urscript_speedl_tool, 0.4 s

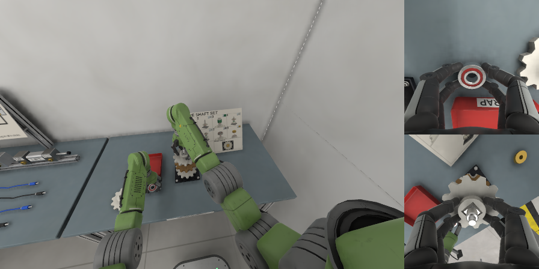R -94 564 456, 0 100 0, 86 -1 -51, 41, tips 19 -28 147, 18 29 147, -18 28 147, -18 -29 147. L -278 742 353, 0 100 -1, -99 0 -16, 32, tips 19 24 145, 18 -23 146, -18 -24 146, -18 25 146. Base. Camera 756, 0 68 73, 100 0 0

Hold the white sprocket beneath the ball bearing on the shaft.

speedl(in_tool([-0.001, -0.001, 0.001, 0.00, 0.00, 0.00]), a=5) # right
rq_move(217) # right
set_thumb([-0.001, 0.055, -0.027]) # right
set_index([0.000, -0.082, -0.042]) # right
set_middle([0.000, -0.081, -0.042]) # right
set_ring([0.000, 0.080, -0.040]) # right
speedl(in_tool([0.002, 0.001, -0.002, 0.00, 0.00, 0.00]), a=5) # left
rq_move(175) # left
set_thumb([0.001, 0.022, 0.003]) # left
set_index([0.000, -0.027, 0.005]) # left
set_middle([0.000, -0.028, 0.005]) # left
set_ring([0.000, 0.026, 0.005]) # left
set_base([0.000, 0.000, 0.000])
